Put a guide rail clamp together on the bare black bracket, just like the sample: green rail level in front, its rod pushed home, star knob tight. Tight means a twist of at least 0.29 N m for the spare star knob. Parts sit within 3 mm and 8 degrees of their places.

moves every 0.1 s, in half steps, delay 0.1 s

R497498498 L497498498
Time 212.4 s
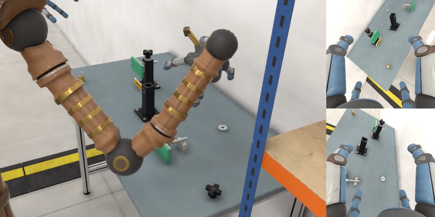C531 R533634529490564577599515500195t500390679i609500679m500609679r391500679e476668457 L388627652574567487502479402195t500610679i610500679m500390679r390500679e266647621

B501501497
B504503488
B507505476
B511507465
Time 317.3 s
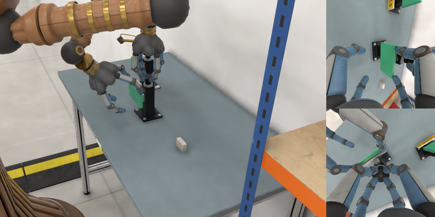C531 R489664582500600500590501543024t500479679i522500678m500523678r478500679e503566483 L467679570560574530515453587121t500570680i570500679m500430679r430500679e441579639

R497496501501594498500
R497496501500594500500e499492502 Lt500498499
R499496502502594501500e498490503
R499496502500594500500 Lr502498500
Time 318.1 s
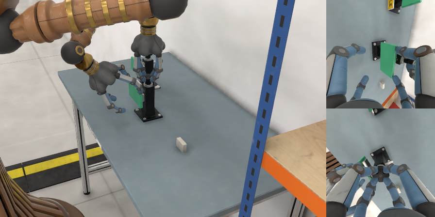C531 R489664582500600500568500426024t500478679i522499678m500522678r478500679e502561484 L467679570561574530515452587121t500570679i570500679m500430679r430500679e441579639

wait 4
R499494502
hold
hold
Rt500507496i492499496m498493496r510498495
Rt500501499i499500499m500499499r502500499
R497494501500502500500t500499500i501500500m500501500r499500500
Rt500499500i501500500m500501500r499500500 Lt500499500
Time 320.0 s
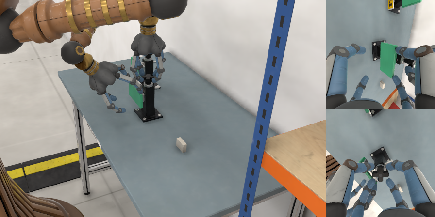C531 R489664582500600501567500426059t500460679i539499679m500539678r461500678e502561483 L467679570561574530515452587121t500571679i570500679m500430679r430500679e441579639

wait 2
L497504501
L497506501
L499508502t500498499
hold
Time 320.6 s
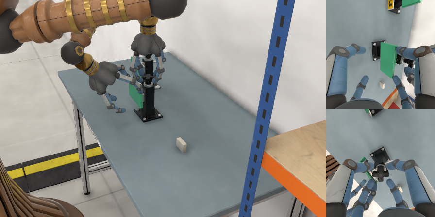C531 R489664582500600501567500426060t500460679i540499679m500540679r460500679e502561484 L467679570561573530515452587121t500571679i570500679m500430679r430500679e441579639

hold
Lt500498500
R497500501500496500500
R497500501500484500500
R497498501498464499500e501504505
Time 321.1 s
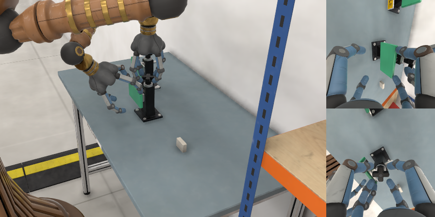C531 R489664582500600501569501428060t500460679i540499679m500540679r460500679e502562483 L467679570561573530515452587121t500571679i570500679m500430679r430500679e442580639

R499498502498436499500
R499498502500416500500e503514499 Lr502496501
R497500501500408500500 Lt500497500
R497498501500406500500e503514499
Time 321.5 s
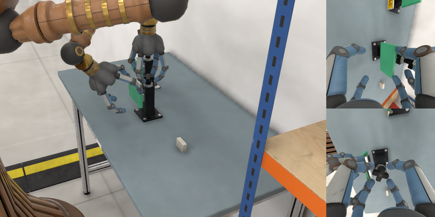C531 R489664582500600500596500472060t500460679i540499679m500540679r460500679e503564483 L467679570561573530515452587121t500571679i570500679m500430679r429500679e442580639

R497500501500406500500 Lr503496500
R497500501500406500500e503514499
R497500501500406500500 Lr504496500
R499498502500408500500e503514499
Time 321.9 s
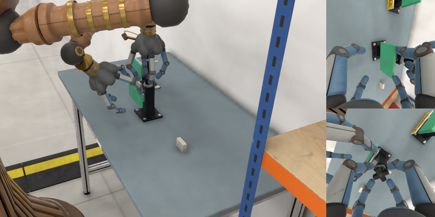C531 R489664582500600500586500551060t500460679i540499679m500540679r460500679e503566482 L467679570561573530515452587121t500571679i570500679m500430679r429500679e442580639

R497498501500408500500 Lt500497501
R497498501500406500500e502510501
R497500501500406500500
R499498502499406497500e501510505 Lt500497500r504497499
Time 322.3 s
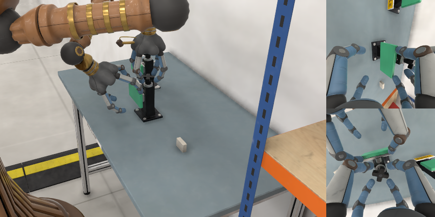C531 R489664582499600500539500592060t500460679i540499679m500540679r460500679e504569482 L467679570561573530515452586121t500571679i570500679m500430679r429500679e442580639

R497498501501408498500
R497498501500408500500e502512501
R497500501498406499500e501506505 Lr505497500
R497500501498406499500
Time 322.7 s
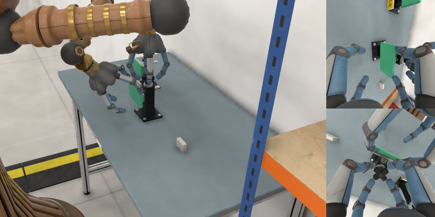C531 R489664582500600500460500592060t500460679i540499679m500540679r460500679e504570482 L467679570561573530514452587121t500571679i570500679m500430679r429500678e442580639

R497500501500428500500e501508503
R497498501500468500500
Lt500497499
R496498502500500500500
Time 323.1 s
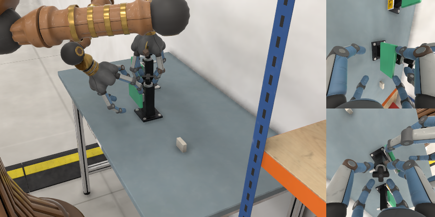C531 R489664582500600500432500574060t500460679i540499679m500540679r460500679e504571482 L467679570561573530514452587121t500571679i570500679m500430679r429500679e442580639

hold
Lr506497500
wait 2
Lt500496500
hold
R497500501 Lr506497501
R497502501 Lt500496501
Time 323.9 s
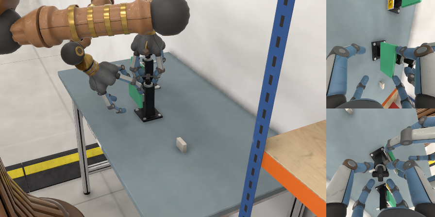C531 R489664582500600500432500574060t500460679i540499679m500540679r460500679e504571482 L467679570561573530515452587121t500571678i570500679m500430679r429500679e441580639

L496506502
Lr506497500
R499498502
Rt500503500i498501500m500497500r502500500
Rt500508500i492501500m500492500r508500500
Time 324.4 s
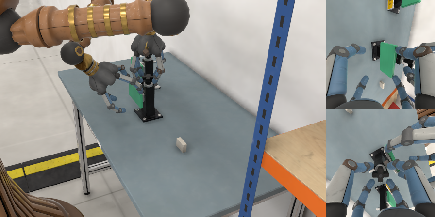C531 R489664582500600500432500574060t500460679i540499679m500540679r460500679e504571482 L467679570561573530515452586121t500570679i570500679m500430679r429500679e441580639

Rt500512500i489500500m500488500r511500500 Lr506497499
Rt500512500i488500500m500488500r512500500 Lt500496499
Rt500512500i488500500m500488500r512500500
Rt500512500i488500500m500487500r512500500 Lr507498499
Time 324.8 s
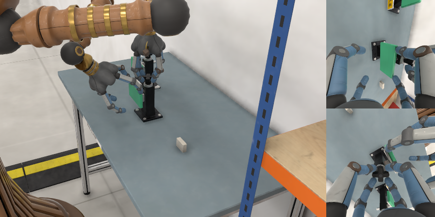C531 R489664582500600500432500574034t500473679i528500679m500528679r471500679e504571482 L467679570561573530515452587121t500570679i570500679m500430679r429500679e441580639

Rt500506500i493500500m500494500r511500500
Rt500503498i497500498m500497498r502500499
Rt500511494i485500492m499484491r513499492
Rt500518489i475500485m499474484r523499485 Lr506498500
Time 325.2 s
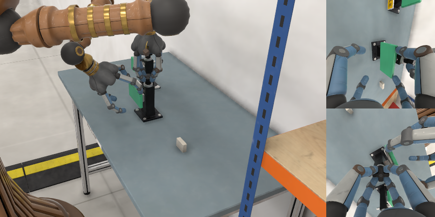C531 R489664582500600500432500574026t500477680i524500680m501524680r477501680e504571482 L467679570561573530515452587121t500570679i570500679m500430679r430500679e441580639

R497498501500502500500t500522487i470500481m500469480r529499481 Lt500496500
R497498501500512500500t500523486i469500480m500468479r530499480
R497496501500526500500t500524486i468500479m500466478r531499479
R497496501501556498500t500524485i467500478m499466477r532499479
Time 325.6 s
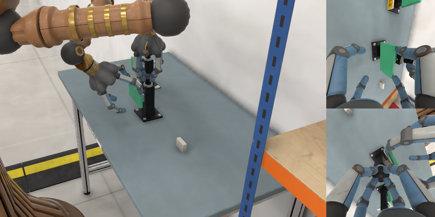C531 R489664582499600500440500580023t500479679i522500679m501522679r479501678e504571482 L467679570561573530515452587121t500570679i570500679m500430679r430500679e441580639

R496496502501582498500e499490506
R496496502500594500500
R496496502500596500500e500494504
R497496501500594500500 Lt500496501
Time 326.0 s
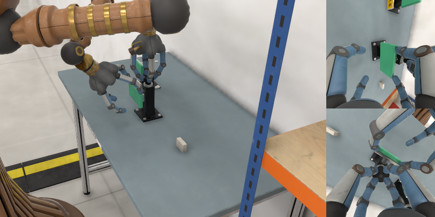C531 R489664582500600500494500600022t500479679i522500679m501522679r479501678e504570482 L467679570561573530515452587121t500570679i570500679m500430679r430500679e441579639

R497496501500594500500e499494506
R497496501500592500500
R496496502500576500500e499492506 Lt500496500r507498500
R496496502500560500500
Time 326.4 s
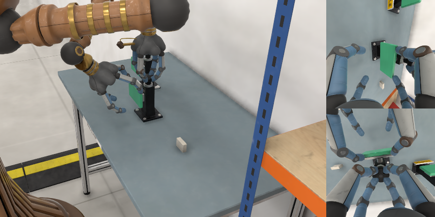C531 R489664582500600500559500581022t500479679i522500679m501522679r479501678e504568482 L467679570561573530515452586121t500571680i570500679m500430679r430500679e442579639

R497496501500544500500i467501478m498466478r531498479
R499496502500532500500
R498496503500528500500 Lt500496499
R496496502500526500500e499494506
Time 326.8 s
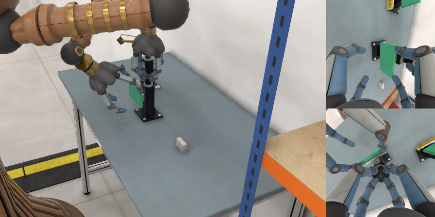C531 R489664582499600500581501558022t500479679i522500679m501521679r479501678e504568482 L467679570561573530515452586121t500571679i570500679m500430679r430500679e442579639

R497496501498526499500
R497496501498528499500 Lr507498501
R499496502500528500500
R499496502500528500500
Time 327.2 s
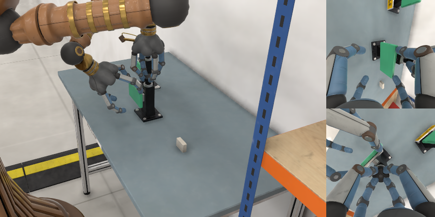C531 R489664582499600500592501540022t500479679i521500678m501521679r479501678e503566483 L467679570561573530515452586121t500571679i570500679m500430679r430500679e441579639

R497496501501528498500
R497496501501528498500 Lt500495500r507497500
R499496502500528500500e499494506
R499496502498526499500 Lr507497499
